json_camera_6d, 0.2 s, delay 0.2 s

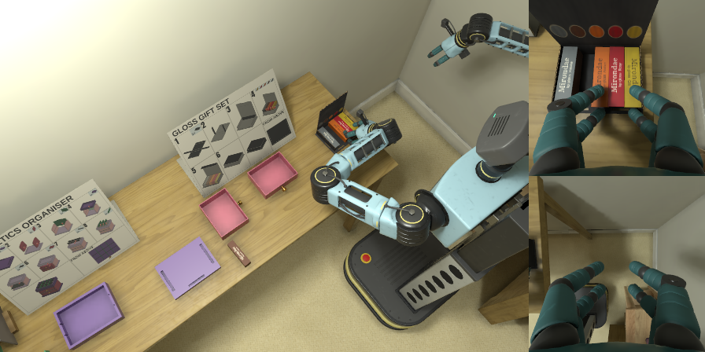R 617 -425 1596, -19 13 97, 81 -54 23, 32, tips 19 -24 131, 19 24 131, -19 24 131, -19 -25 131. L 333 -162 1688, -35 -7 93, 78 -58 25, 32, tips 19 24 131, 19 -24 131, -19 -25 131, -19 25 131. Base. Camera 1515, -2 -41 -91
{"right": {"position": [0.617, -0.425, 1.596], "rotation": [-0.559, -0.829, 0.004, 0.808, -0.543, 0.230], "gripper": 0.032, "thumb": [0.019, -0.024, 0.131], "index": [0.019, 0.024, 0.131], "middle": [-0.019, 0.024, 0.131], "ring": [-0.019, -0.025, 0.131]}, "left": {"position": [0.333, -0.162, 1.688], "rotation": [-0.522, -0.812, -0.259, 0.777, -0.579, 0.247], "gripper": 0.032, "thumb": [0.019, 0.024, 0.131], "index": [0.019, -0.024, 0.131], "middle": [-0.019, -0.025, 0.131], "ring": [-0.019, 0.025, 0.131]}, "base": [0.000, 0.000, 0.000]}

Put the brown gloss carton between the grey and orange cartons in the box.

{"right": {"position": [0.617, -0.425, 1.596], "rotation": [-0.559, -0.829, 0.004, 0.808, -0.543, 0.230], "gripper": 0.033, "thumb": [0.019, -0.024, 0.132], "index": [0.019, 0.025, 0.132], "middle": [-0.019, 0.024, 0.131], "ring": [-0.019, -0.024, 0.131]}, "left": {"position": [0.338, -0.157, 1.681], "rotation": [-0.522, -0.812, -0.261, 0.777, -0.579, 0.247], "gripper": 0.033, "thumb": [0.019, 0.024, 0.131], "index": [0.019, -0.025, 0.131], "middle": [-0.019, -0.025, 0.131], "ring": [-0.019, 0.025, 0.131]}, "base": [0.000, 0.000, 0.000]}
